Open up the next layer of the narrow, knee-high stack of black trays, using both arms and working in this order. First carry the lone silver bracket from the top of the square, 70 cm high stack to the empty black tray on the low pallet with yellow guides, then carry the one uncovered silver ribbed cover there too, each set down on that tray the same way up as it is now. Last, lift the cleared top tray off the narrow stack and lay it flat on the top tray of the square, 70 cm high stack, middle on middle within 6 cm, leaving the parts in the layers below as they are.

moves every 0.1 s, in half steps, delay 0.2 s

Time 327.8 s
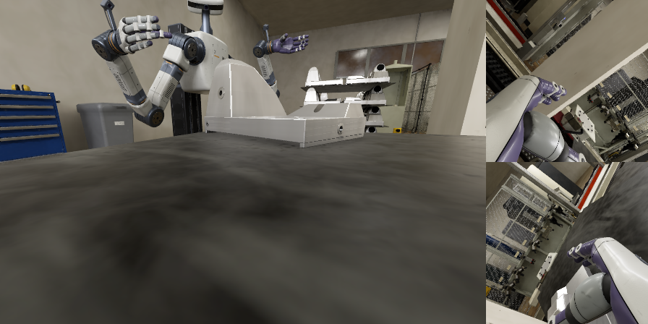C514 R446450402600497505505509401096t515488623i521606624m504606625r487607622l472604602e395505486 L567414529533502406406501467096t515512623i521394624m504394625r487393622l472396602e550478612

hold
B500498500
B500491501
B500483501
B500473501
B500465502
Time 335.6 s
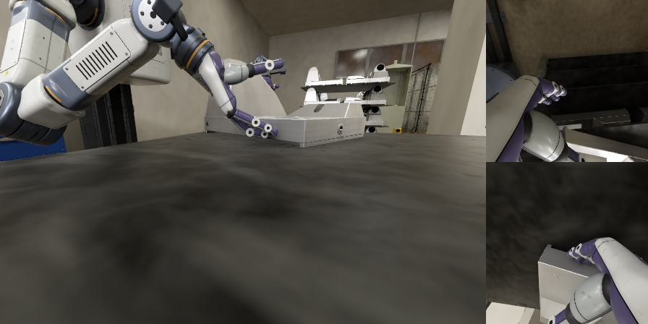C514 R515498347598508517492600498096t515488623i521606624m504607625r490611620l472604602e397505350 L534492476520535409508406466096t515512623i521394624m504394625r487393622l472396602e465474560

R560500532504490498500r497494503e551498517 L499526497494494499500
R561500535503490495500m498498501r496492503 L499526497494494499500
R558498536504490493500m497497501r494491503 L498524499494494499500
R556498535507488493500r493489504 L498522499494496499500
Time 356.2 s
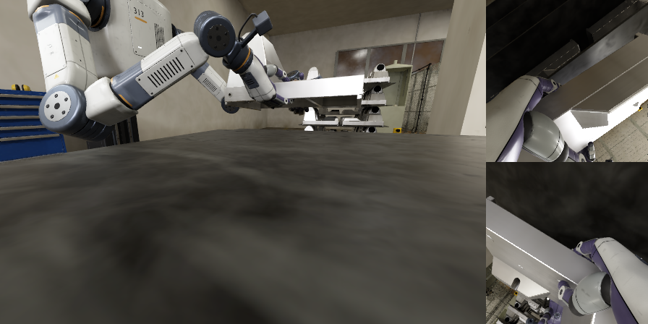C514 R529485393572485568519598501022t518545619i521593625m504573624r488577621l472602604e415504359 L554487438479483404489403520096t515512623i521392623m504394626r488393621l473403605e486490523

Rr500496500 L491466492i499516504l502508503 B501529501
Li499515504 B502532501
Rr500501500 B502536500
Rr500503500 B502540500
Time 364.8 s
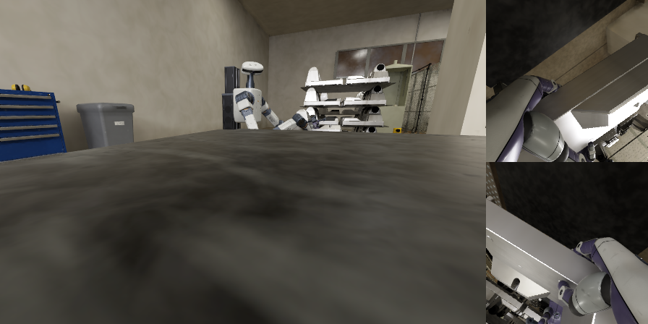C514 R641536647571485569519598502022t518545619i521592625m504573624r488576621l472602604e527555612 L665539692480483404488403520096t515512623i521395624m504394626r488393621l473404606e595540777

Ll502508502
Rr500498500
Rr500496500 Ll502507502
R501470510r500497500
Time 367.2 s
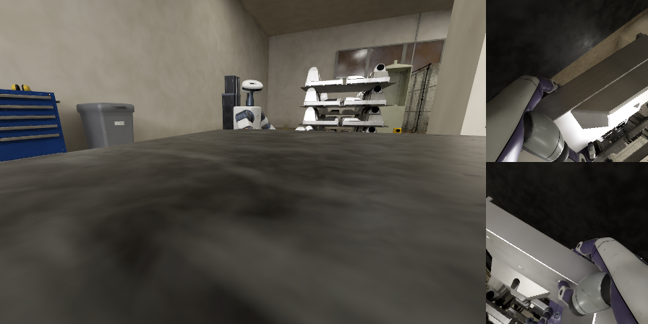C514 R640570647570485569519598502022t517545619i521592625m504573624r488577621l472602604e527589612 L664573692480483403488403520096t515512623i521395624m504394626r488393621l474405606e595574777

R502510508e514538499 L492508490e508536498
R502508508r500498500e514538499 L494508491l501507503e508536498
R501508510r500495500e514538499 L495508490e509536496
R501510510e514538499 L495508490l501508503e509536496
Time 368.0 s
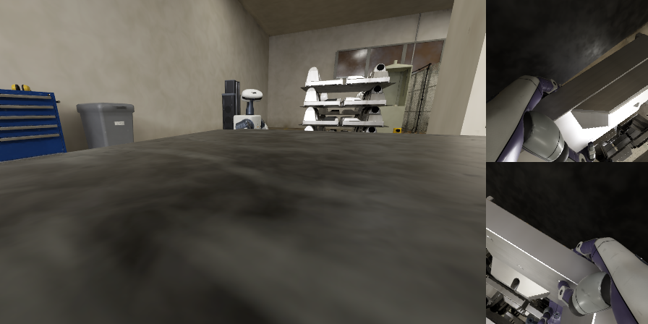C514 R640588647571485569519598502022t518545619i521592625m504573624r488576621l472602604e527607612 L664591692480483404488403520096t515512623i521395624m504394626r488393621l474405606e595592777

Rr500496500e512504500
Ll501508502
Rr500501500
Rr500503500 Ll501507502
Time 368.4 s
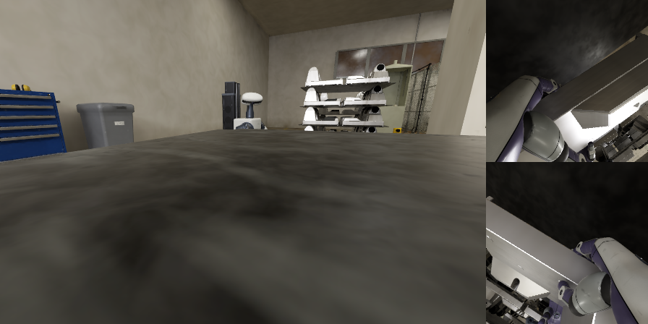C514 R640592647571485569519598502022t518545619i521592625m504573624r488577621l472602604e528612612 L664595692480483404488403520096t515512623i521395624m504394626r488393621l474405606e596597777

hold
Rr500498500 L495468490
R503480507r500495500 L493480489
R501498506 L492496486
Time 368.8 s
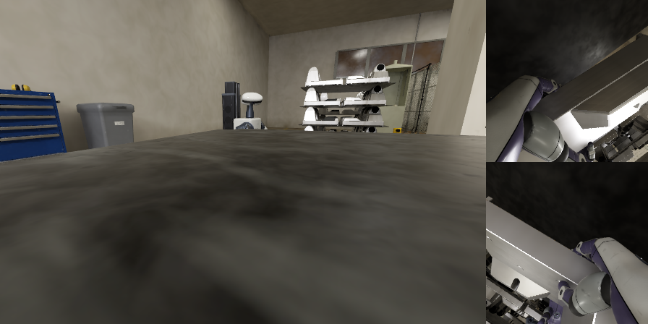C514 R640592647571485569519598502022t517545619i521592625m504573624r488579621l472602604e527612612 L664595692480483404488403520096t515512623i521394624m504394626r488393621l474406606e596597777

R501518503r500501500 L493514484
R500526500t501513493r500503500 L493524481
R501528498 L493528481l501507503
R499540497t501511495i499485501m500493499r500501500l500498501 L491532480l501508503
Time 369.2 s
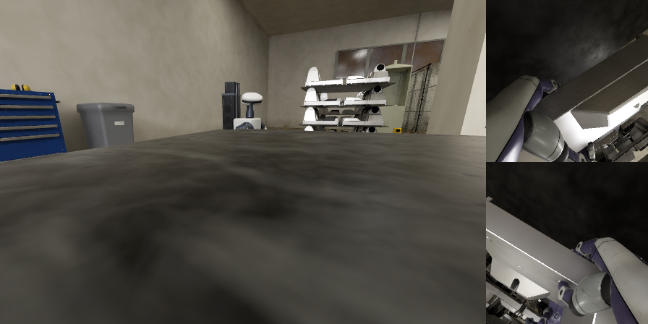C514 R640597646570485569519598502022t517545619i521592625m504573624r488576621l472602604e525613612 L664600692480483403488403520096t515512623i521394624m504394626r488393621l474406606e595598776

R499542497t501504499i500494501m500497500r500499500l500499500 L494532480
R501540498t500499500i500501500m500501500l500501500e489510514 L494534480i499515504l502509503
R503532499t500497500i500502500m500502499r500502500l500502499 L494532480
R503530499t499494501i500502501m500503500r500504500l500502499 L494532480l502507502
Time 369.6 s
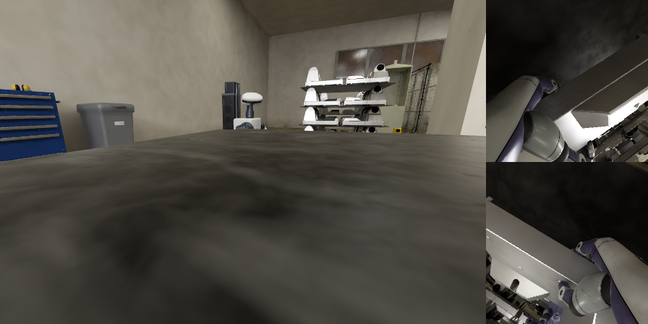C514 R639611644570485569519598502023t517545619i521593625m504574625r488578621l472602603e520615613 L663612690480483404488403520096t515512623i521395624m504394626r488393621l474405606e592602773

R503532499t498470505i500507500m500512500r500513500 L495534481i500516504
R506532499t498457507i500503501m501519501r500524500l500497502 L496534479i500516504l502505501
R509528501500502504500t499456504m501528500r501524499l499496503 L499532483507500500500
R511522505498502511500i500489504m501524498l499495503 L501524484512500503500i499516504l501504501
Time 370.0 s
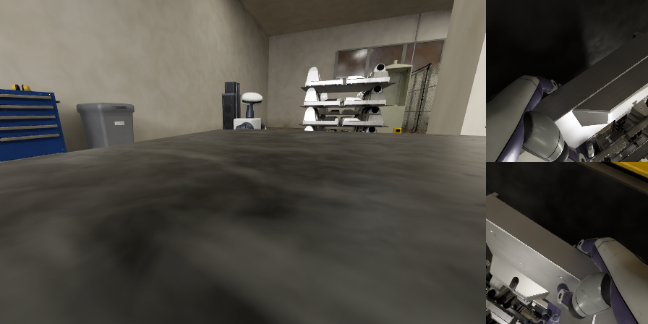C514 R638624643570485569519598502044t517537621i521608622m504583625r487585621l472608599e517617616 L663625688480483404489403520096t515512623i521393623m504394626r488393621l475407607e590604770

R515510507498502515500t500484497i500485506m500510499r500505499l500492505 L506514487517500503500i499517505
R516504508498502515500i500483506m499499500r499499501l500493505 L506506487517498503500
R517494506497502512500i500484505m499495501l500491505 L507498488513498501500i500517505
R515488507496500510500i500482506l500492505e524494503 L505492489510500499500
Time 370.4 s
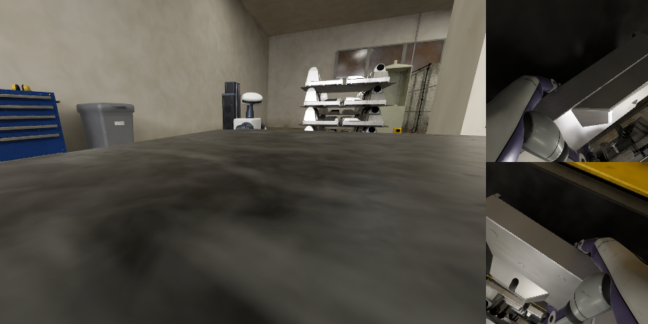C514 R639636642572491569513599500096t515493625i521613621m505611624r488609621l472609599e518617616 L662637687481488403492401514096t515512623i521391623m504394626r488393621l475407606e591604766

R513480506i500481506l499493504 L504486490507500500500l500502501
Rt500499500i500481506l500491505 Lm501496498
Ri500482505l500492505 Lm501494498
Ri500483505m501501500 Lm501493497
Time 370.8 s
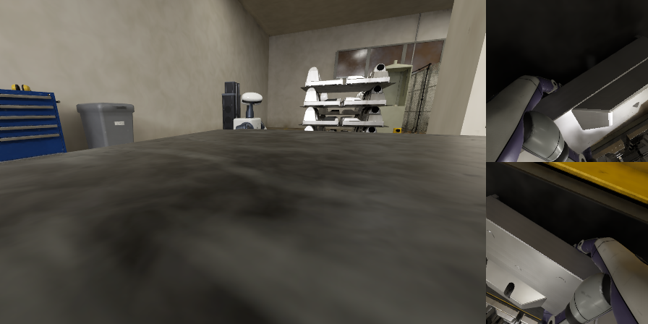C514 R640640642572497569506600498096t515488623i521609622m504606625r487607622l472606601e520616617 L663641687482495402493400507096t515512623i521392623m503399627r488393621l475406606e593603765

Rm501502500 Lm501491497
Rl499494503 Lm501490497
Lm501489497
Rm500502499l499496502 Lm501489497
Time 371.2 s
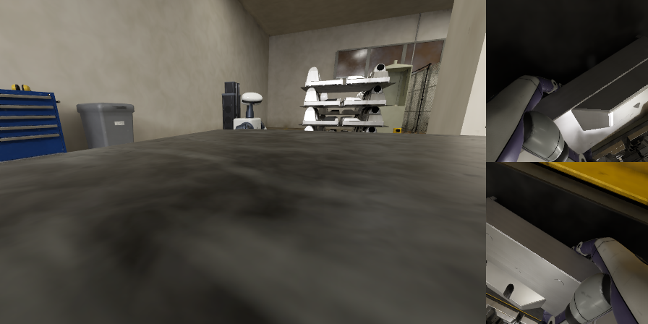C514 R640641642572497569506600498096t515488623i521605624m504605626r487607622l472603603e520616617 L663641686482495402494400506096t515512623i521392623m503398626r488393621l475405606e593603765

Lm502489496l499505502
Lm502489496
Rm500503499 Lm502489496
Rl499498501 Li499517504m502489496
hold
Lm502489496l500506502
R508472502501502503500i499487503l499499501 L502484497504500498500i499517504l500506502
R507474497498504508500l499499500 L507486500510498499500
R505478491494504513500m500503499l499500500 L512488503516498501500
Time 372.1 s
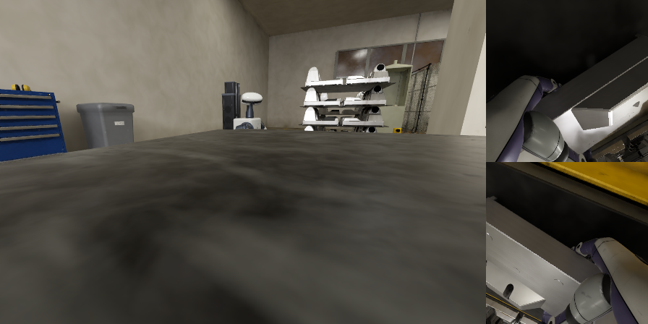C514 R640640642572497569506600498096t515488623i521604624m504606625r487607622l472602604e520616617 L663640686482495402494400506096t515512623i521394624m504394625r488393621l475405606e593603765

R503482483491504515500 L515490509520496503500i500516504
R497488477488504519500l500497502 L518492516524496503500i500515504l500507503
R494492475488504519500m500503500 L519492519526496504500m501487496
R491492476491504515500l500495503 L519490523524496503500l500510504
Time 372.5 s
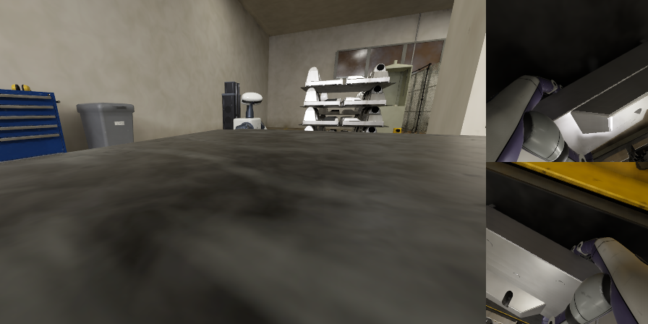C514 R640641640574505567498600495096t515488623i520607623m504606625r487607622l471606601e522615615 L665641686483503401496400498096t515512623i521399625m505397626r488393621l475403605e595602765

R486492470493504512500 L517490527520496503500i500508501m500483495
R482490472495504509500i500484504r501497501l500492505 L517490529514496499500i500511502m500483495
R483492471494504506500m501502498r501495501l499494503 L516498535513496498500
R480494467494504506500m502500498r501493501 L511506535512496500500i500494499m500495498l499491497
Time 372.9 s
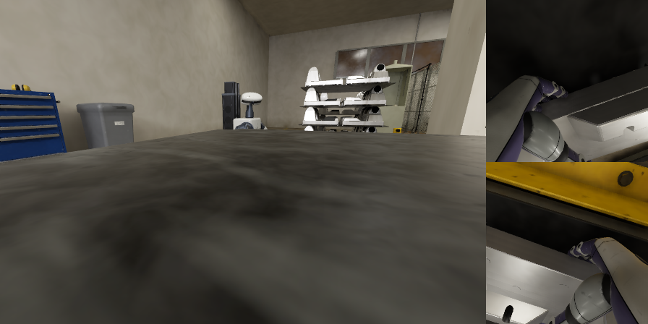C514 R638641635574515565489599490096t515488623i521608623m503608626r487611621l472605602e523613612 L669640690486513402497401487096t515512623i521404627m504389624r487388620l475410608e598599766

R479500466495504509500m503495499r501489503l500503499 L511508532511496502500i500490498m500498499l498487496
R481510481i500508498m501496500r500497501l500505498 L508510526i500489498m499500500l498488496
R491508492498502503500i500513497m499497501r500501500 Li500492498m500501501l498493497
Ri500513497m499498501r500502500 Lm500502501l499496498
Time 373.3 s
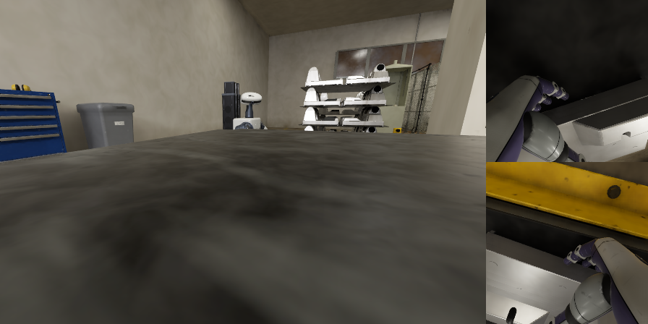C514 R635640629576520562485598487096t515488623i521592627m505609624r488604622l472601604e520612608 L672640697489520403497402480096t515512623i521401626m504386623r488393621l473402605e599597768

R500502500499500502500 Lm500502501l499497498
Lm499502501
Rl500502499 Lm499502501
hold
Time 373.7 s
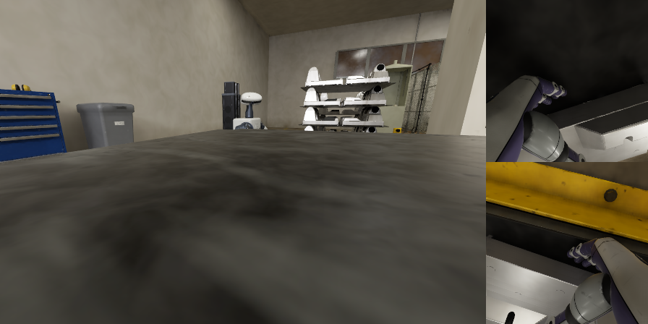C514 R634641628576521562484598487096t515488623i521606624m504606625r488606622l472603603e519612608 L672641698489521403498402479096t515512623i521395624m505390624r488393621l472397603e599596769

Lm499501500
R502502501
L499500497m500501500
R502500501
hold
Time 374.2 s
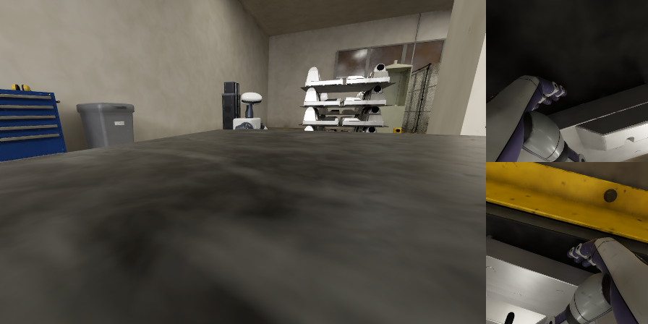C514 R635641628576521562484598487096t515488623i521606624m504606625r488606622l472605602e520612608 L672641698489521403498402479096t515512623i521395624m503393625r488393621l473399604e599596769

hold
R484482495498508503500t500505501i500498501m500498500r500498500l500498501e485506502 L497480512504492500500t500498501i500502501m500503500r500503500l500502501
R470464488496518507500t500516501i500488501m500488500r500488500l500491505 L494462525509482501500t500488501i500512501m500512500r500512500l500511505
R453444481494526510500m500488500 L491442537513474498500m500512500r500512500l500511505
